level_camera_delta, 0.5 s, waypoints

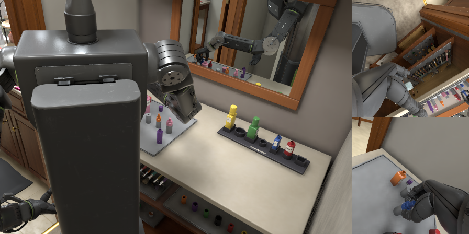R -169 736 1194, 0 100 0, -74 0 67, 17, tips 13 21 105, 20 51 105, 5 51 105, -8 34 56, -18 33 50. L -329 806 703, 52 -22 82, -22 -97 -12, 81, tips 13 10 103, 18 -89 104, 3 -90 105, -11 -90 102, -24 -88 86. Base. Camera 1621, 4 56 83, 100 -8 0

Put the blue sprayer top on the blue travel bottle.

R525424492500506500483t501514497i498492498m500496498r500500496l500500498 L500500500500500500500i500500500 B500500500
